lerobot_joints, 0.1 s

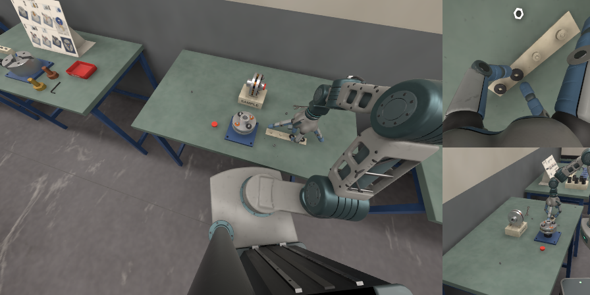R joints 104 -90 16 122 0 43 9, 336 -238 39, 0 0 -100, 92 -39 -1, 28, tips 0 -24 157, 124 0 138, 0 23 158, -124 0 138. Torso joints 584. Base. Camera 0 158 684, 42 -4 -91, -9 -100 0
{"j1.pos": 104.0, "j2.pos": -90.2, "j3.pos": 15.9, "j4.pos": 121.7, "j5.pos": -0.2, "j6.pos": 42.7, "j7.pos": 9.1, "grip.pos": 17, "thumb_x.pos": 0.0, "thumb_y.pos": -23.7, "thumb_z.pos": 157.5, "index_x.pos": 124.1, "index_y.pos": 0.0, "index_z.pos": 138.1, "middle_x.pos": 0.0, "middle_y.pos": 22.9, "middle_z.pos": 157.8, "ring_x.pos": -123.8, "ring_y.pos": 0.0, "ring_z.pos": 138.3, "t1.pos": 584.3, "forward.pos": 0.0, "left.pos": 0.0, "turn_left.pos": 0.0}

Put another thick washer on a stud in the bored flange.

{"j1.pos": 103.8, "j2.pos": -90.1, "j3.pos": 17.0, "j4.pos": 122.0, "j5.pos": -0.2, "j6.pos": 41.2, "j7.pos": 9.3, "grip.pos": 11, "thumb_x.pos": 0.0, "thumb_y.pos": -20.3, "thumb_z.pos": 156.0, "index_x.pos": 123.1, "index_y.pos": 0.0, "index_z.pos": 139.2, "middle_x.pos": 0.0, "middle_y.pos": 17.5, "middle_z.pos": 155.3, "ring_x.pos": -122.7, "ring_y.pos": 0.0, "ring_z.pos": 139.0, "t1.pos": 584.3, "forward.pos": 0.3, "left.pos": 0.0, "turn_left.pos": 0.0}
